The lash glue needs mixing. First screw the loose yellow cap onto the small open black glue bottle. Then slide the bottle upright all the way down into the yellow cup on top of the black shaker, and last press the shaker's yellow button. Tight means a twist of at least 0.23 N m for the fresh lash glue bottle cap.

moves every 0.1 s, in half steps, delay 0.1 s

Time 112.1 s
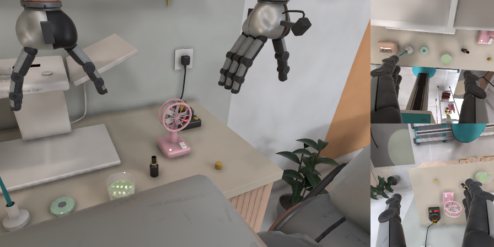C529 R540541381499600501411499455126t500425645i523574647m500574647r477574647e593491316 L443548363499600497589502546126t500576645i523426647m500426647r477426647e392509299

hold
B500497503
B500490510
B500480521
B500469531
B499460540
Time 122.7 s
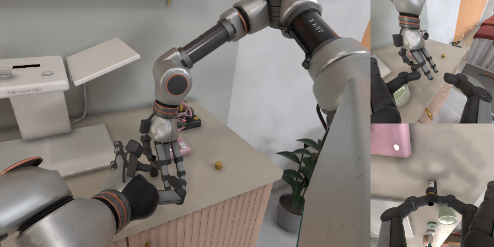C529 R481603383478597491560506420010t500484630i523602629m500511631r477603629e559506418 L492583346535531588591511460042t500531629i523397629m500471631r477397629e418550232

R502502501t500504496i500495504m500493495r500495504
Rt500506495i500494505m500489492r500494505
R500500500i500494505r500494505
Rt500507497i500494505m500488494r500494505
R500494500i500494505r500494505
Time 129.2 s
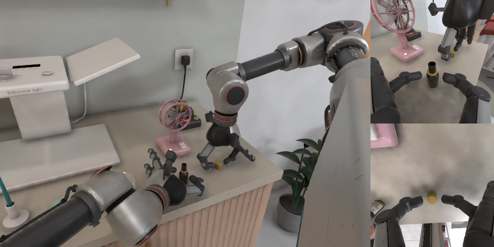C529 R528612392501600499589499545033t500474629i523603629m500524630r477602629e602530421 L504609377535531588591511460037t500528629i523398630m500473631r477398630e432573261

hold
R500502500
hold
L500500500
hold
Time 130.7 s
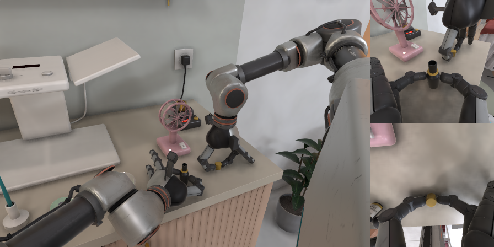C529 R527613392501600499589499545017t500480629i523603629m500515630r477602629e601530421 L504610378535532588591512460022t500523630i523399631m500483631r477399631e433574262

Rt500501499m500497498 Lt500496497i500500499m500508496r500500499
Rt500506496i500497502m500488493r500498502 Lt500491494i500503502m500517489r500503502
Rt500512492i500494505m500481486r500494505 Lt500487492i500505504m500523484r500505504
R500496500t500514492i500494505m500479486r500492507 Li500506504m500521486r500506504
R500480500t500515492i500494505m500478486r500493506 Lt500486494i500504503m500522487r500504503
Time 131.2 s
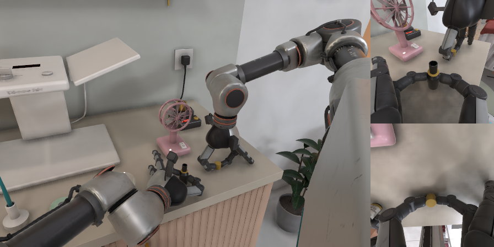C529 R527613392501600499589499545013t500482628i523599632m500512629r477599632e601530421 L504610378535532588591512460017t500520627i523406636m500485629r477406636e433574262

R501460498498498499500i500494505r500494505e515510495 Lt500487494i500503502r500503502
R499432497498492499500t500514492i500493505r500494504e516506494
R493412493500482500500i500493505e508488495
R468420479500452500500i500494504r500497502e461426498
R440442464501422498500i500495503r500495503e410384499 L497500501
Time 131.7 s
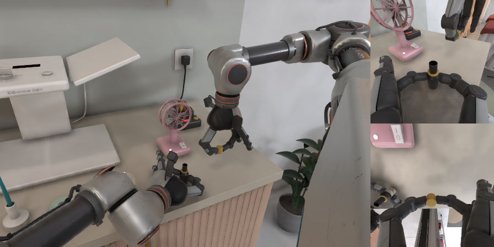C529 R526597391501600499584500555012t500482628i523590639m500512630r477590639e604530420 L504610378535532588591512460017t500520628i523413642m500485630r477413642e433574262

R419472452501406498500 L496502500i500498498m500522486r500498498
R411498447498402499500 L498504499
R423512453497402501500i500497502r500497502
R441516462496408502500
R466520478496438502500
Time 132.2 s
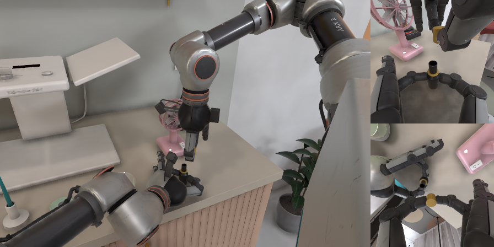C529 R507593379503600501510498599012t500482628i523585642m500512630r477585642e574505419 L504610378535531588591511460017t500520628i523416643m500485630r477416643e433574262

R487520491499468502500 L501504498
R495512497i500501499r500501499
hold
hold
Ri500498501m500477485r500498501
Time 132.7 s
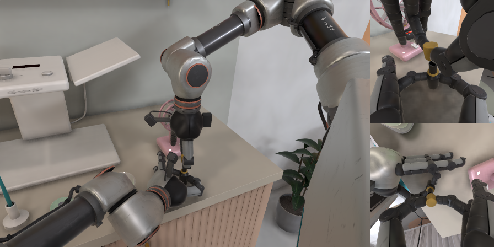C529 R503596377502600501488499599012t500482628i523584642m500512630r477585642e566505418 L504610378535531588591512460017t500520628i523416643m500485630r477416643e433574262

hold
R501504498
R500508496
R499510497
R500510500
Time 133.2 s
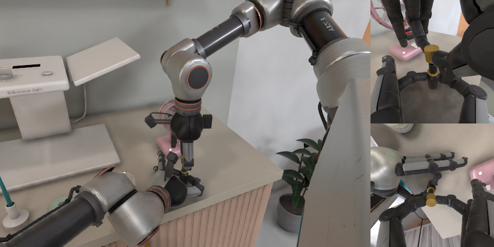C529 R504597376502600501488499599012t500482629i523582644m500512630r477583643e566505418 L504610378535532588591512460017t500520628i523416643m500485630r477416643e433574262

R500510500
R500512500
R500512500
R499512502e498514506
R500510500e500510504 Lt500487494m500523485
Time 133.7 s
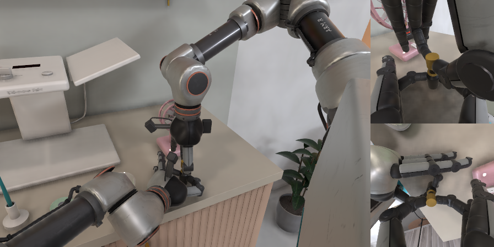C529 R504600376502600501488499599012t500482629i523582644m500512630r477583643e564506418 L504610378535531588591512460017t500520628i523416643m500485630r477416643e433574262

R502512501
R500512500
R500500500 L500500500
hold
hold
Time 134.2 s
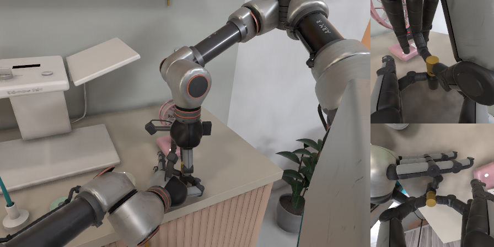C529 R504601376501600501488499599012t500482629i523582644m500512630r477583643e564507419 L504610377535532588591511460017t500520628i523416643m500485630r477416643e433574262

hold
hold
hold
R500502500500540500500
R501502498500580500500
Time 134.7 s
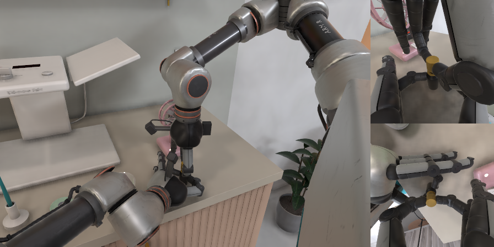C529 R504601376501600501493499600012t500482628i523582644m500512630r477583643e564507419 L504610377535532588591511460017t500520628i523416643m500485630r477416643e433574262

R501502498498592499500
R503502499498594499500e498490496
R503502499500594500500
R501504498500594500500
R501504498500594500500
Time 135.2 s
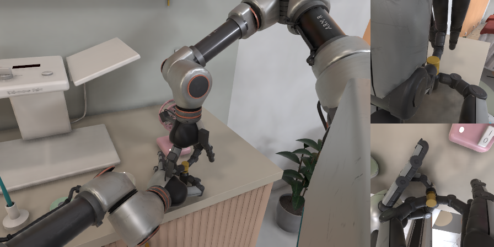C529 R503601375502600499573499569012t500483628i523582644m500512630r477583643e563503417 L504610377535532588591511460017t500520628i523416643m500485630r477416643e433574262

R501504498500592500500e494486491
R501502498500592500500
R500502500500594500500
R498504499500594500500
R498504499500594500500e489488491
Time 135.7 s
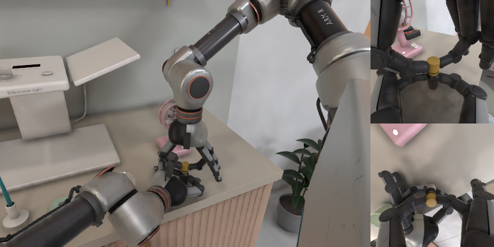C529 R503601375500600498599500486012t500482628i523582644m500512630r477583643e561498414 L504610377535532588591512460017t500520628i523416643m500485630r477416643e433574262

R498504499500594500500e496506502
R497504501498588499500
R499504502498554499500
R500504500500518500500
hold
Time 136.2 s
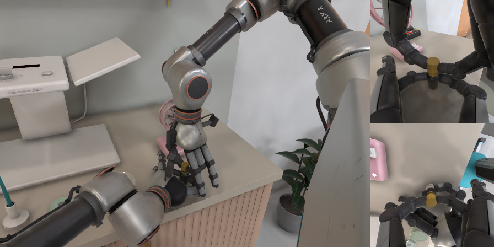C529 R502601375499600498567499426012t500482628i523582644m500512630r477583643e559496413 L504610377535532588591512460017t500520628i523416643m500485630r477416643e433574262

hold
R499502502t500510495i500499500m500482489r500499500
Rt500504499m500493497
Rt500499500i500501500m500500501r500501500
Ri500501500m500501500r500501500
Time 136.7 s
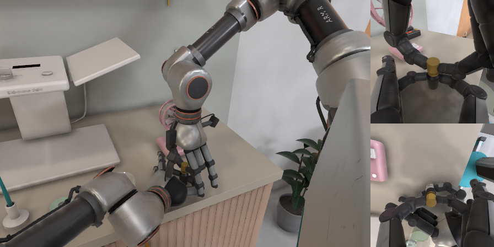C529 R502601375499600498566499425013t500482629i523581644m500513631r477581644e559496413 L504610377535532588591512460017t500520628i523416643m500485630r477416643e433574262

Rt500498500m500502500
R502500501500492500500t500498500m500502500
R501494503500456500500t500494501i500503498m500507500r500503498 Lt500488495m500523484
R501488503500420500500t500493501i500510494m500507500r500510494
R501488503500404500500t500496500i500511493r500515490e519520515
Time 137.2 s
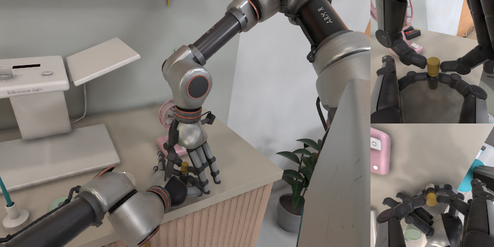C529 R502601376499600498582499443022t500478629i523583643m500517631r477584643e560497413 L504610377535532588591512460017t500520628i523416643m500485630r477416643e433574262

R501490503500402500500t500500499i500511492m500502500r500514490e515524514
R499494502500402500500t500502500i500508494r500509492e510522514
R499498502500402500500t500502500i500509492r500504496
R499500502500402500500i500507494r500504496
R497502501500402500500i500505496r500502498
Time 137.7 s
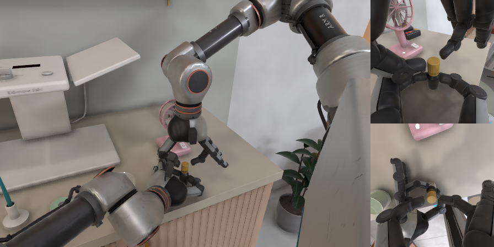C529 R503599375501600498595499533026t500477629i523598633m500521631r477597634e564502417 L504610377535532588591512460017t500520628i523416643m500486630r477416643e433574262

R499502502500400500500e502520508
R499500502500400500500i500501499
R499500502500402500500
R499498502500402500500e504514505
R497500501498402499500
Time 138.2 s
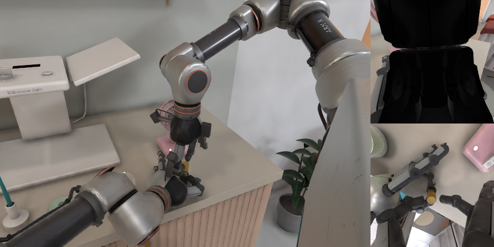C529 R503599376502600500528499596026t500477629i523600632m500521631r477595635e565506419 L504610377535532588591512460017t500520628i523416643m500486629r477416643e433574262

R498500499498410499500i500502498
R498500499500444500500
hold
R500500500500498500500i500503498
hold
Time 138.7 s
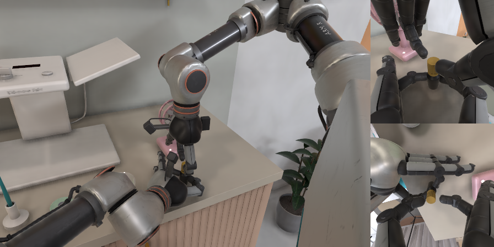C529 R503599376502600501475499597026t500477629i523598633m500521631r477595635e564509420 L504610377535532588591512460017t500520628i523416643m500486629r477416643e433574262

Ri500504496
R503500499i500503497
R506500499t500503500m500497500r500507494
Rt500505500m500495500
Rm500495500r500507494
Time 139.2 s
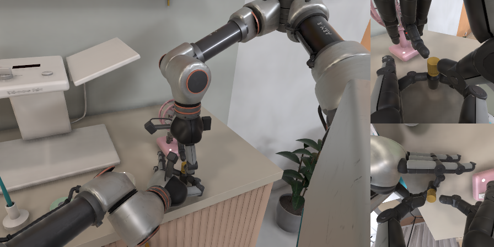C529 R504599376502600501475499597024t500478629i523602629m500520631r477597634e565509420 L504610377535532588591512460017t500520628i523416643m500486629r477416643e433574262

Rt500504500m500495500
Rt500503500m500495500
Rt500503500m500495500
Rt500499499m500499499
Rt500504497i500497502m500491495r500499500
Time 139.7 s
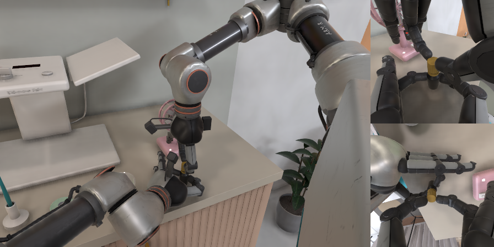C529 R504598376502600501475499597014t500482629i523602629m500514631r477601630e565509420 L504610377535532588591512460017t500520628i523416643m500486629r477416643e433574262

Rt500509494i500494505m500483489r500497503
Rt500513492i500494505m500480486r500494505
Rt500510494i500494505m500483489r500494504
R502502501500506500500t500512494i500494505m500481489r500495504
R502502501500538500500t500513493i500493505m500480488r500495504e502502501
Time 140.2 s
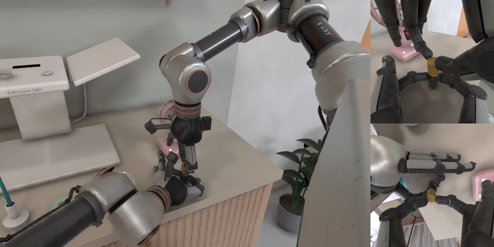C529 R504598376502600501477499597012t500483628i523595636m500513630r477594637e565509420 L504610377535532588591512460017t500520628i523416643m500486629r477416643e433574262

R502502501500574500500i500493504m500479487r500493504
R503504499500590500500t500513492i500493504m500479486r500497502
R503504499503592499500t500514492i500493504m500478485r500498501e496488495
R503504499503594499500i500493504m500477485r500496502
R500506500500594500500i500493504
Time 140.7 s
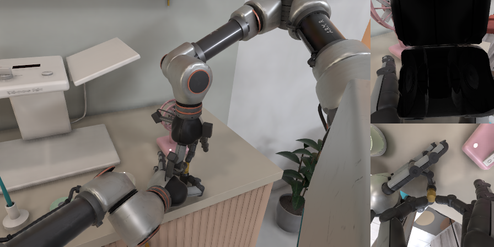C529 R504598375503600500546499589012t500483628i523585641m500513631r477589640e565507419 L504610377535532588591512460017t500520628i523416643m500486629r477416643e433574262

R502506501500592500500i500494503m500477484r500495503
R503506499501588498500r500495503e493488496
R503510499501568498500
R502514501501548498500
R503518502501538498500
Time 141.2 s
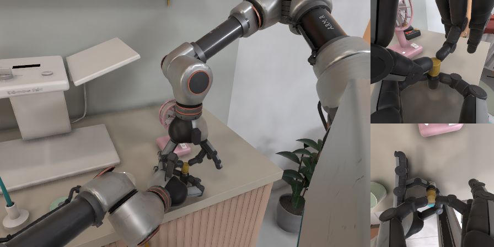C529 R503599375502600499594499533012t500483628i523579645m500513631r477582644e564503417 L504610377535532588591512460017t500520628i523416643m500486629r477416643e433574262

R503522502500536500500
R503524502500536500500
R503524502501536498500
R503522502499534497500
R505522503499534497500
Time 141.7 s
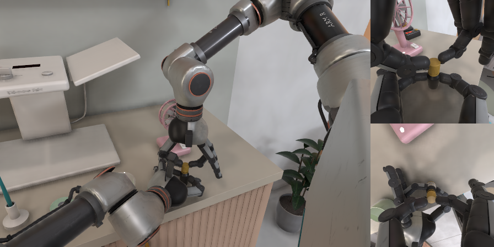C529 R503600375500600499600499496013t500483626i523579645m500513629r477581644e563501416 L505610377535531588591512460017t500520628i523416643m500486629r477416643e433574262

R505520503499536497500e490504501
R503518502499536497500e490504501
R502518501499536497500e488502500
R502518501501536498500
R503520502501538498500
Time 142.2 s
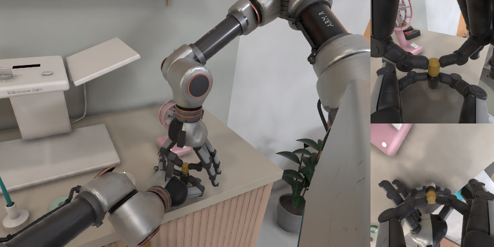C529 R503600375500600499594499467013t500482626i523579645m500513629r477581644e562500415 L505610377535532588591512460016t500520628i523416643m500486630r477416643e433574262

R503518502498538499500
R502518504498536499500
R503518502499536497500
R503516502501536498500
R503518502500536500500
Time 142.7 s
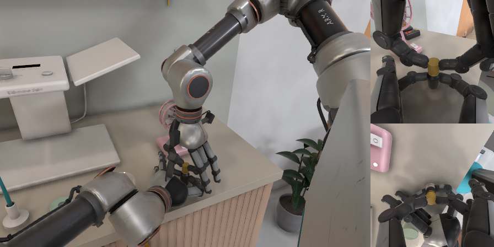C529 R503601375500600499578499437013t500482627i523579645m500513628r477581644e560498414 L505610377535532588591512460016t500520628i523416643m500486630r477416643e433574262

R503518502498536499500
R503518502499534497500i500499500m500478488
R503518502499522497500
R503516502498510499500 Lm500523482
R499502502500500500500 L499502502500500500500
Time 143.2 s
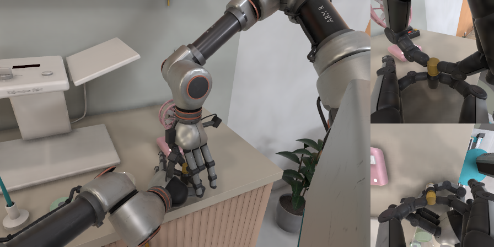C529 R503601375500600499559499420013t500482627i523577645m500513629r477581644e559496412 L505610377536531588591512459016t500520628i523416643m500486631r477416643e433574262

hold
Rm500477486
hold
hold
R501504503t500512494m500480488
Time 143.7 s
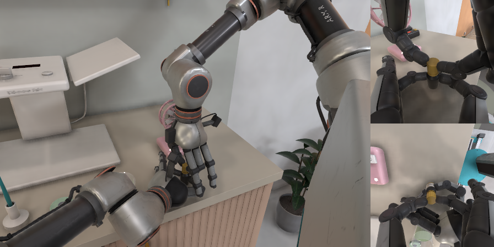C529 R503600375500600499561500420013t500483628i523578645m500513630r477581644e559495412 L505610377536532588590512459016t500520627i523416643m500485631r477416643e433573262

R501502503t500505498m500491496
Rt500499500m500499500 Lt500489497m500524481
Rm500501500
Rt500498500m500502500
R500502500500494500500t500498500m500502500 Lt500487495
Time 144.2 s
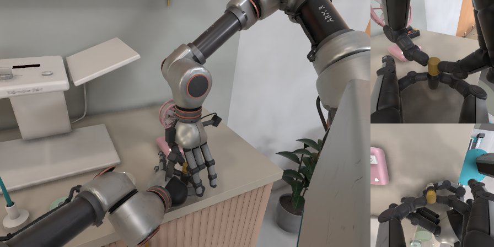C529 R503600375500600499560499420015t500481628i523578645m500514630r477581644e560495412 L505610377536532588591512459016t500521629i523416643m500487629r477416643e433573262

R500498500500462500500t500495501i500503499m500505500r500503499 Lt500486493m500522484
R501496503500428500500i500514493m500507500r500512493
R501496503500412500500t500497501i500517491r500515490 Lm500521486
R501496503500410500500i500516490m500503500r500512491
R502498501500410500500i500511492r500507495
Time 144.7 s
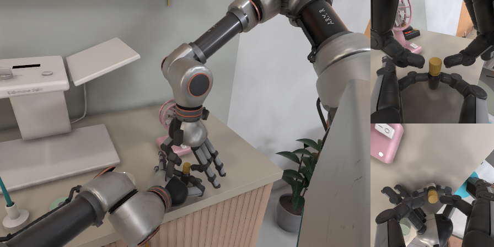C529 R503599375500600499593499464027t500477629i523591638m500521630r477592638e561498414 L505610377535532588591512459016t500521630i523416643m500487628r477416643e433574262

R500500500500416500500i500508493m500499500r500506496e510524514
R499500502500448500500i500506495
Rr500504496
Rr500506495
Ri500501499
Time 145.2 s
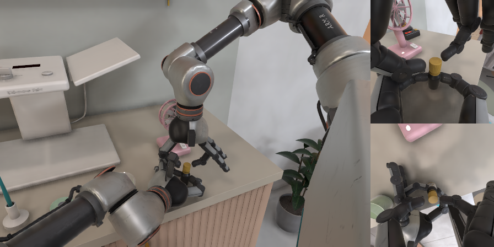C529 R503599375501600499599499512026t500477629i523602629m500521630r477599632e564502416 L505610377535532588591511459016t500521630i523416643m500487628r477416643e433574262

hold
R500500500t500501500r500501499
R501498498t500503500m500497500 Lt500485492m500520487
Rt500505500m500495500
hold
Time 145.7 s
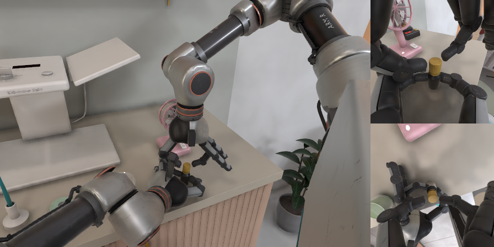C529 R503599375501600499599500511024t500478629i523603629m500520630r477601630e564502416 L505610377535531588591511459016t500521630i523416643m500487628r477416643e433574262

Rt500504500m500495500
Rt500503500m500495500
Rt500503500m500501500
Rt500503500m500501500
Rt500501498i500499501m500495497
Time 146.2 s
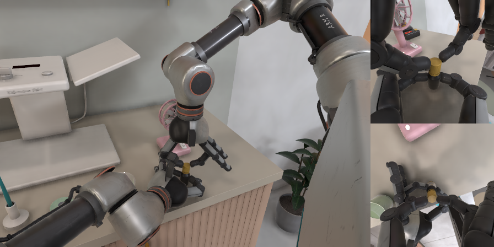C529 R503599375501600499599499511015t500483629i523603629m500516631r477601631e564502416 L505610377535532588591511459016t500521630i523416643m500487628r477416643e433574262

Rt500506496i500495504m500484492r500499501
Rt500508494i500494505m500480489r500496503 Lt500485491m500520488
Rt500506496i500494505m500487493r500495504
Rt500508496i500494505m500486493r500495504
Rt500509495i500494505r500494504
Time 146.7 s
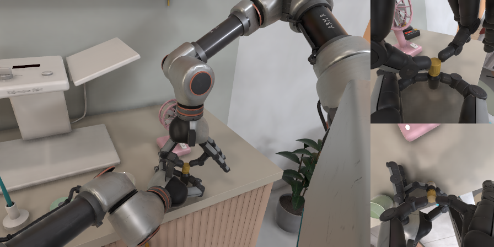C529 R504599375501600499599499511013t500483629i523597634m500513630r477597634e564502416 L505610377535532588591511459016t500521629i523416643m500487628r477416643e433574262

Rt500510495i500493505m500484492r500495504
hold
R499502502500502500500t500511494i500498501m500482490r500496503
R499508502500514500500i500498501r500499500
R500514500500528500500t500512493i500497502m500481489
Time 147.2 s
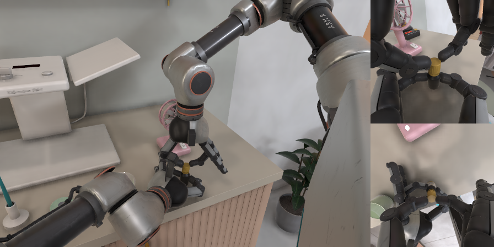C529 R503599375500600499600500509013t500483629i523590639m500514630r477590639e564502416 L505610377535532588591511459016t500521629i523416643m500486628r477416643e433574262

R500518500500534500500i500496503m500480489r500500499
R501522503498534499500t500513493i500496502m500480489r500495503
R501522503498536499500t500513493i500498501m500479488r500493504
R501522503500536500500
R502520501500536500500t500514493i500497501m500478487r500494503
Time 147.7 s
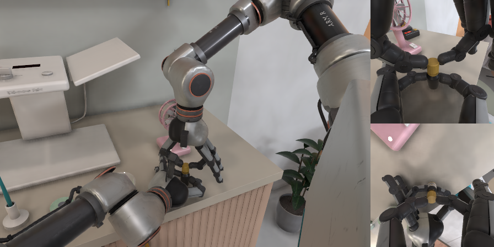C529 R503600375500600499598500478013t500483627i523585642m500514629r477585641e562500415 L505610377536531588591512459016t500520628i523416643m500486630r477416643e433574262

R502518501498536499500m500477487r500495503
R502518501498534499500i500496502r500495502
R503518502501534498500i500496502 Lt500487494m500523484
R502518501501536498500
R502518501498536499500
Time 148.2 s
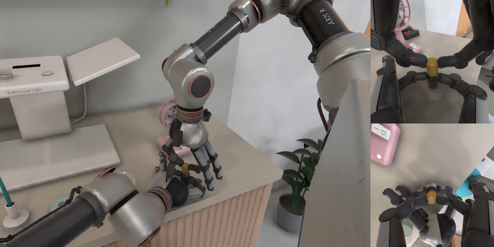C529 R503600375499600500585501448013t500483627i523580644m500514629r477578645e561498414 L505610377536531588590512459016t500519627i523416643m500485631r477416643e433574262

R502516501498528499500
R503516502498518499500
R503516502498514499500e495508504 Lt500488496m500524483
R503516502498514499500e495508504
R503516502500512500500e493506503
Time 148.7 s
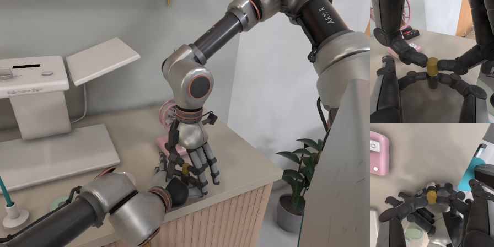C529 R503600375499600499574500432013t500483627i523579645m500514629r477578644e560497413 L505610377536531588590512459016t500519627i523416643m500485631r477416643e433574262

R503516502500512500500
hold
R503514502499504497500
hold
hold
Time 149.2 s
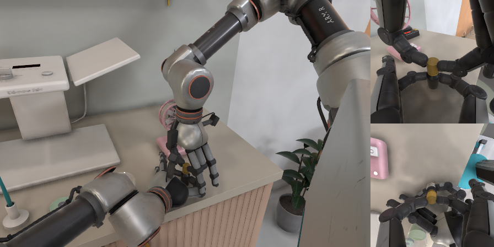C529 R503601375499600500569500428013t500483627i523579645m500514629r477578644e560497413 L505610377536531588590512459016t500520627i523416643m500485631r477416643e433574262

R503508502t500507497m500487494 Lm500523482
R503504502t500500499m500499500
R502502501t500499500m500501500
Rt500498500m500502500
R500500500t500498501m500502500
